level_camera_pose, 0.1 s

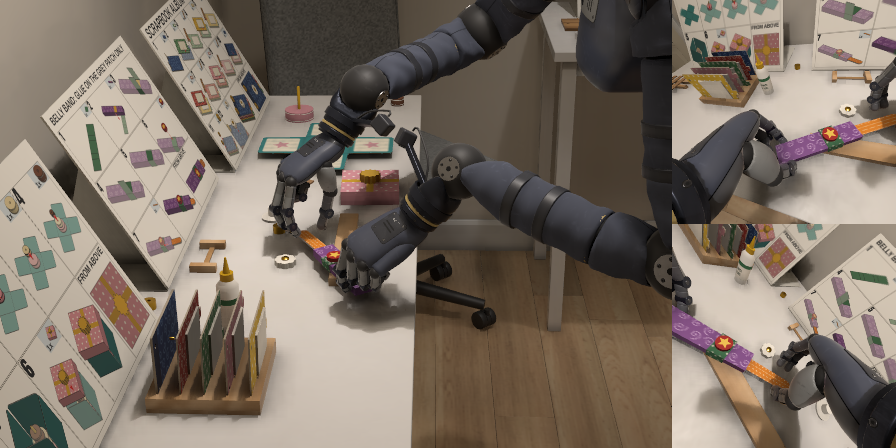R -63 698 1553, -1 100 -3, -91 -3 -41, 30, tips 15 24 125, 24 69 125, 6 69 126, -10 40 66, -21 39 60. L 14 712 1390, -16 90 39, 88 -5 47, 16, tips 15 -26 124, 15 -69 125, 6 -45 63, -10 -43 56, -22 -42 51. Camera 740, -1 41 91, 100 3 0
R484674638499600497409497459030t500500500i500500500m500500500r500500500l500500500 L504678597484590539588495547016t500500500i500500500m500500500r500500500l500500500

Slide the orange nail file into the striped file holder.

R482674642499600497409497459030i500499500 L504678598484590539588495547001t500492498i501508498m500501500l501501501
